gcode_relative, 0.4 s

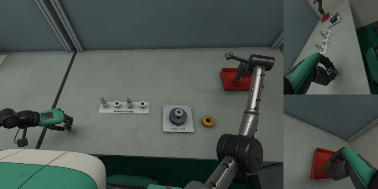R 663 -558 88, 0 0 -100, 91 -40 0, 9, tips 15 35 124, 21 61 125, 4 58 125, -12 53 122, -28 55 110. L 347 246 55, 0 0 -100, -56 83 0, 10, tips 15 -35 124, 24 -59 125, 6 -60 125, -10 -43 56, -22 -42 51. Camera 126 -182 725, 53 12 -84, 10 -99 -7

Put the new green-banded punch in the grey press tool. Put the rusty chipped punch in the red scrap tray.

T1 G91 G1 X-0.4 Y0.7 Z-25.8 A0.0 B0.0 C0.0 S0.0
T1 M100 (thumb) -0.7 -5.6 3.0
T1 M100 (index) 0.3 3.5 1.7
T1 M100 (middle) -0.5 1.3 0.8
T2 G91 G1 X0.0 Y0.0 Z0.0 A0.0 B0.0 C0.0 S0.0
T2 M100 (thumb) 0.0 7.1 2.1
T2 M100 (index) 0.1 -4.5 0.6
T2 M100 (middle) 0.6 -3.3 1.1
